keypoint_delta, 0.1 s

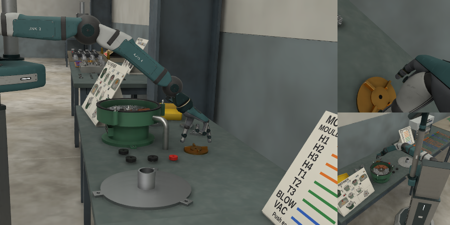R 127 434 1437, -2 100 1, 98 2 21, 64, tips 18 -7 125, 12 99 125, 7 45 62. Base. Camera 482, 1 23 97, 100 -4 0

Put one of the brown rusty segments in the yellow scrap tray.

R492443504503501503494501501t498501500i502502500m500498507 B500500500
